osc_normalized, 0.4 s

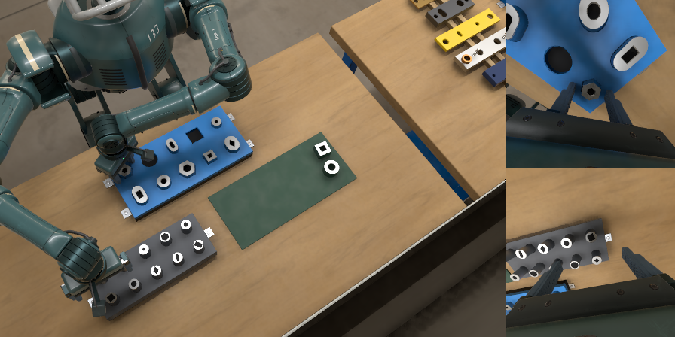R 556 -309 132, 0 0 -100, 1 -100 0, 110. L 296 -147 46, 0 0 -100, 52 -86 0, 55. Base. Camera 882 -210 1253, -31 27 -91, 53 84 6

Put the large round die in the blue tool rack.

[0.000, 0.000, 0.000, 0.000, 0.000, 0.000, -1.00, 0.011, 0.019, 0.096, 0.000, 0.000, 0.000, 0.01, 0.000, 0.000, 0.000]
